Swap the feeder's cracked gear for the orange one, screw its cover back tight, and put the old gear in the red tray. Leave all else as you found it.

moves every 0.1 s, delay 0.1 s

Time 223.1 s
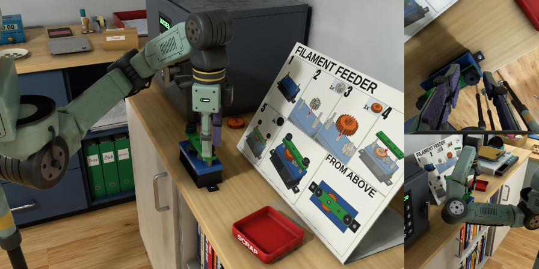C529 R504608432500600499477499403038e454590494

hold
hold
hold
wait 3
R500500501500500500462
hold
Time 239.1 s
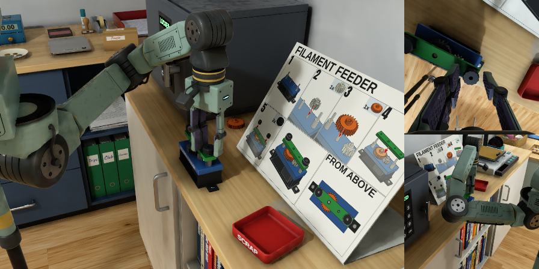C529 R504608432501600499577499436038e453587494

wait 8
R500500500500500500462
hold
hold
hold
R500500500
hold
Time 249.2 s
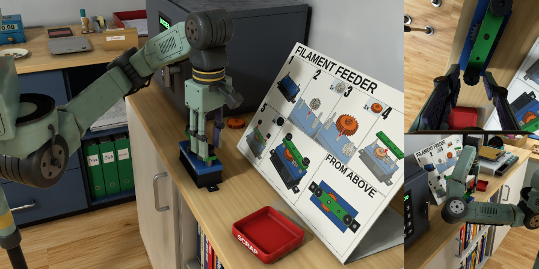C529 R504607432500600499578500563038e454589494

R500500500500528500500
R500500500500528500500
R500500500500528500500
R500500500500528500500
R500500500500528500500
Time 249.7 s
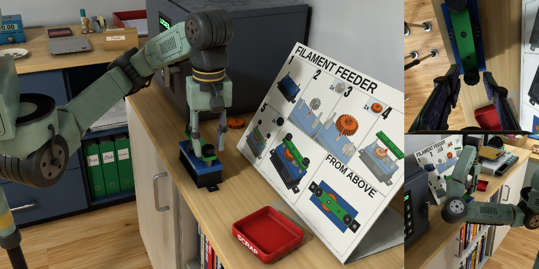C529 R504607432500600500599500514038e454589494

R500500500500528500500
R500500500500528499500
R500500500500528499500
R500500500500527500500
R500500499500528500500
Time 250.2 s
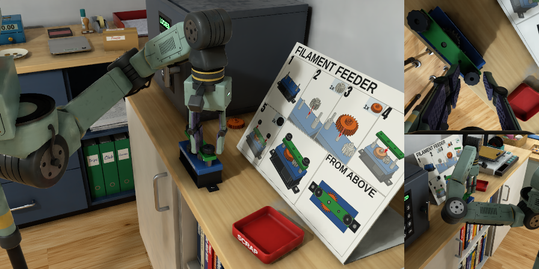C529 R504607432501600499593499462038e454590494

R500500499500528500500
R500500500501528500500
R500500501501528500500
R500500500500528500500
R500500500500527500500
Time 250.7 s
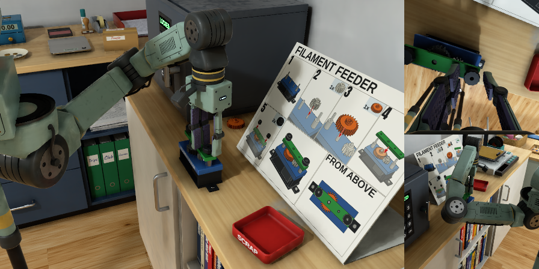C529 R504607432501600500561499421038e454590494

R500500500500528500500
R500500500500528500500
R500500500500527500500
R501500500500527500500
R500500500500528500500
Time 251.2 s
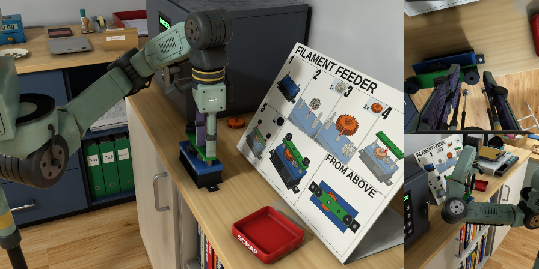C529 R504607432501600499514499401038e454590494

R500500500500528500500
R500500500500527500500
R500500500500523499500
R499500500501513499500
hold
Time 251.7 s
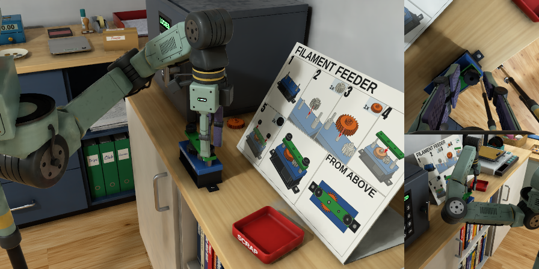C529 R504607432501600499467499406038e454590494

hold
hold
hold
R501500500
hold
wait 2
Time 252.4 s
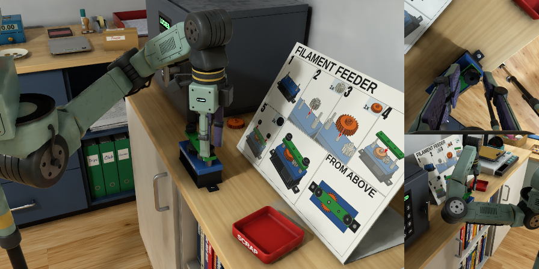C529 R504607432501600500466500406038e454590494

R500500500500500500462
hold
hold
hold
hold
hold
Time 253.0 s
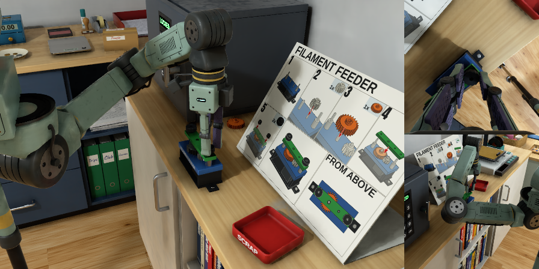C529 R504607432501600500466500406024e454590494

hold
hold
hold
hold
hold
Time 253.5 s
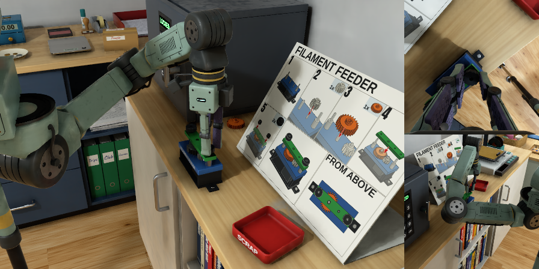C529 R504607432501600500466500406024e454590494

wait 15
R500500500500494500500
R500500500499479500500
R500500500499466500500
R499500500500461501500
R499500500500460501500
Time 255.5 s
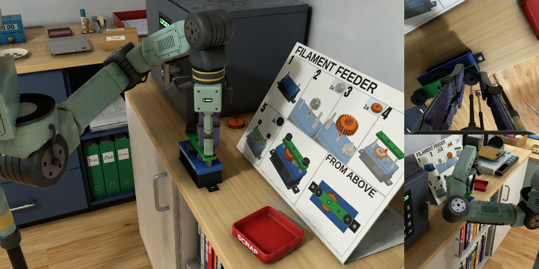C529 R504607432501600499502499400024e452586495

R500500501499460500500
R500500501499460500500
R500500500500460500500
R500500500500461500500
R499500500500460500500
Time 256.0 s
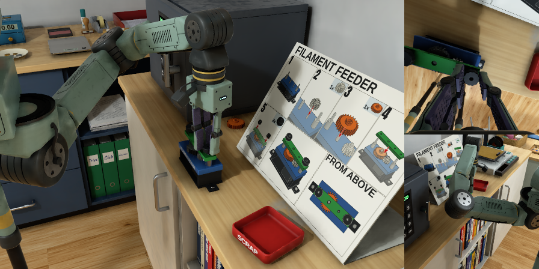C529 R504607432501600500570499428024e446577494

R500500501500460500500
R500500500500460500500
R500500500499460500500
R499500500499461500500
R500500500500460500500
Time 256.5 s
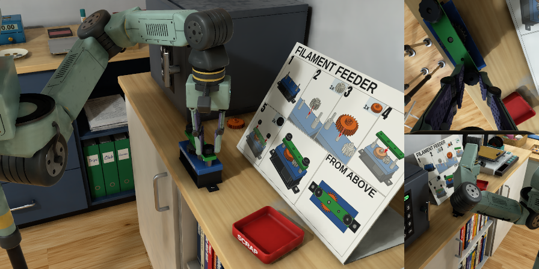C529 R504607432501600500600499495024e439566492

R500500500500460500500
R500500500499460500500
R500500500500500500500
hold
hold
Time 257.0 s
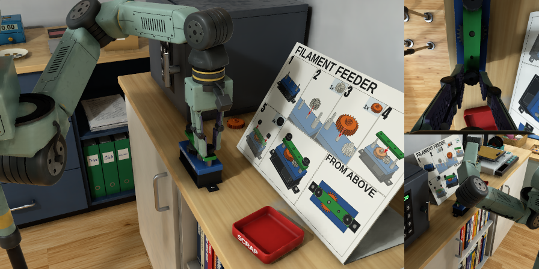C529 R504607432501600500594499533024e435558489

hold
hold
R500500500500500500515
R500500500500500500514
hold
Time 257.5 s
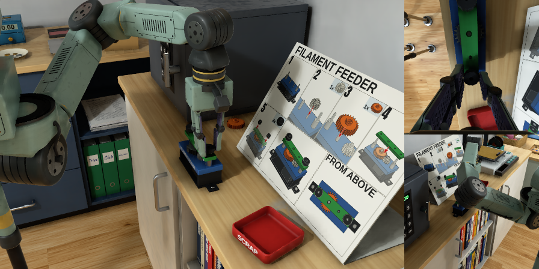C529 R504607432501600500595499532028e436559490

hold
hold
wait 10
Re509515506
Re517529511
Re520534510
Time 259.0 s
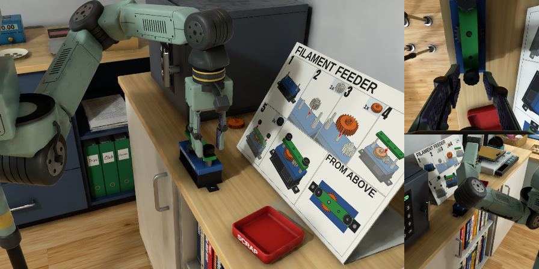C529 R504607432501600500595499532038e437562491

Re521534507
Re522534505
Re522533503
Re519527501
hold
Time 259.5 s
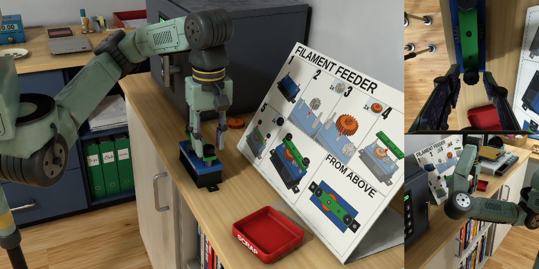C529 R504607432501600500595499532038e448580495

hold
hold
R500500500500505500500
R500500500500516500500
R500500500500526500500
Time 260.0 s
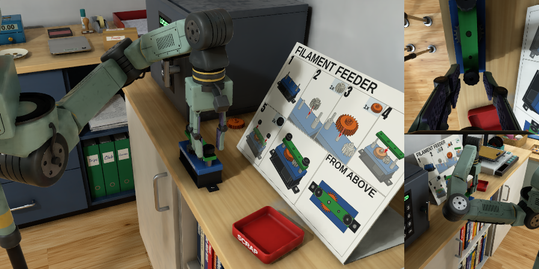C529 R504607432501600500596499530038e451584495

R500500500500530500500
R500500499500531500500
R500500500501531500500
R500500500501530500500
R500500500500530500500
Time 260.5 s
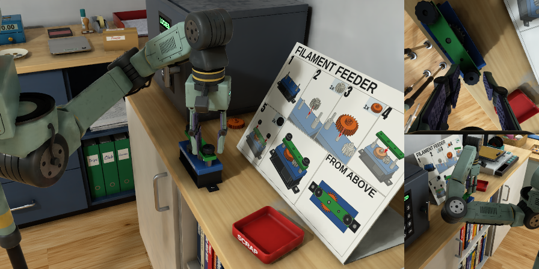C529 R504607432501600500597499476038e454589494

R500500500500530500500
R500500500500531500500
R500500500500531500500
R500500500500530500500
R500500500500530500500
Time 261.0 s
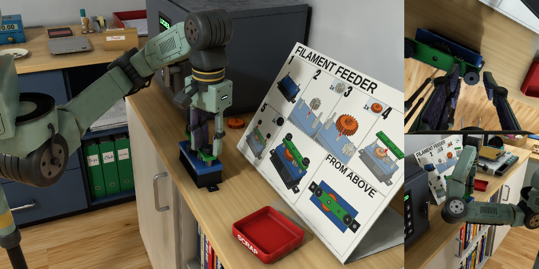C529 R504607432501600500569499427038e454590494

R500500499500530499500
R500500499500530499500
R501500500501531500500
R501500501501531500500
R500500500500530500500
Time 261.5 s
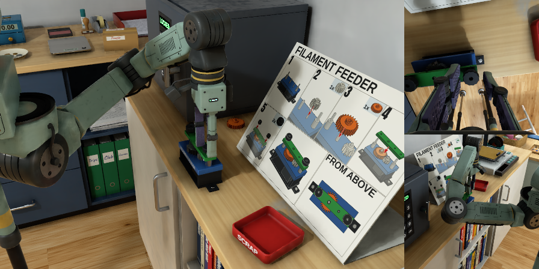C529 R504607432501600500518499402038e454590494

R499500500500525500500
R500500500500514500500
R500500500500504500500
hold
hold
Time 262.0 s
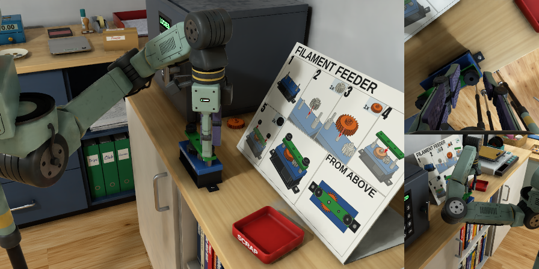C529 R504607432501600499483499401038e454590494

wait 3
R500500501500500500462
hold
R500500500
hold
hold
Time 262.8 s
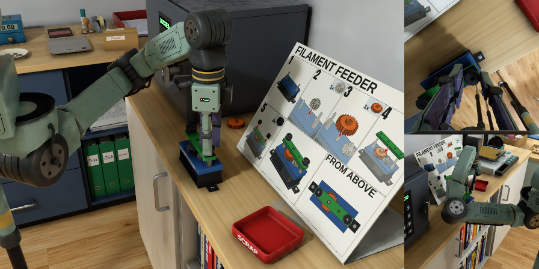C529 R504607432501600499483499401025e454590494

hold
hold
hold
hold
hold
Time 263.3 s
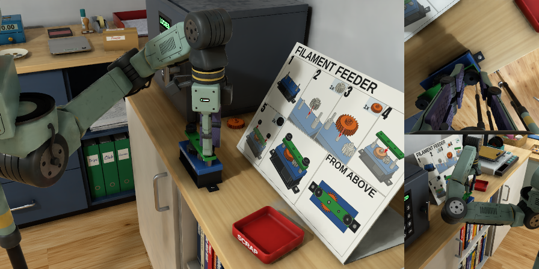C529 R504607432501600499483499401024e454590494

hold
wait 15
R500500500500494500500
R500500500500479500500
R500500500500467500500
R500500500500462500500
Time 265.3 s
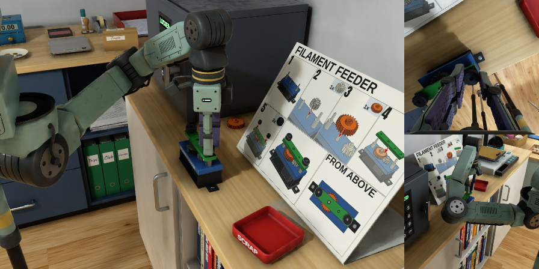C529 R504607432501600499497500400024e453588494

R500500500499462500500
R500500500499461500500
R500500501499461500500
R500500500500462500500
R500500500500462500500
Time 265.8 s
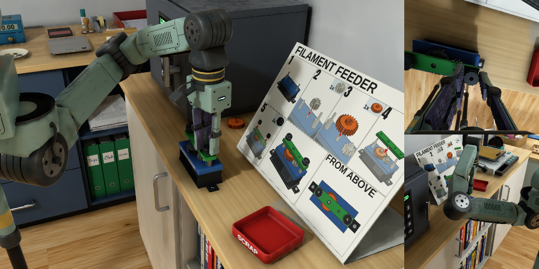C529 R504607432501600500564499423024e447579495

R500500500499462500500
R500500500499462500500
R500500501500462500500
R500500500500461500500
R500500500499462500500
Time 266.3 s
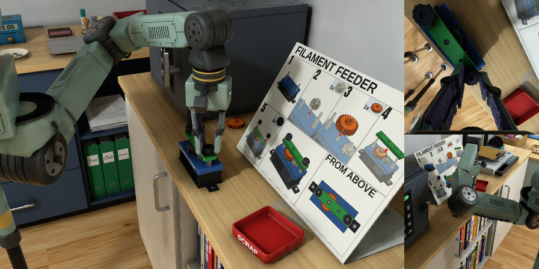C529 R504607432501600500599499485024e441569493

R500500500499462500500
R500500500500461500500
R500500500500462500500
R500500500500462500500
R500500500500500500500
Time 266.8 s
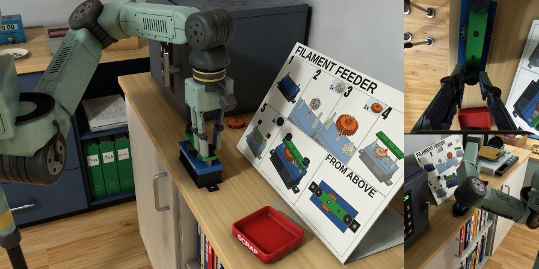C529 R504607432500600501584499554024e435558489

hold
hold
hold
hold
R500500500500500500515
